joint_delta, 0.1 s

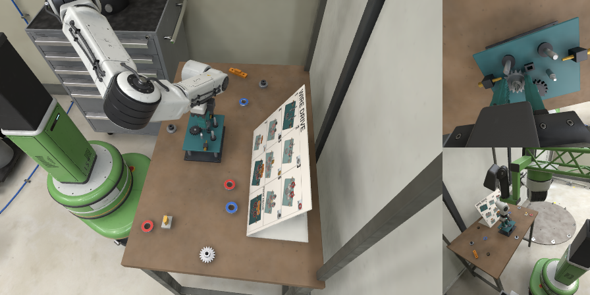R joints 59 85 -127 119 -115 61 -102, 623 -30 103, 0 0 -100, -18 -98 -1, 29. Torso joints 606. Base. Camera 781 -702 935, -9 55 -83, 100 7 -6

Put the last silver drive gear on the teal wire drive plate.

R508529519525526508503511 B500500500
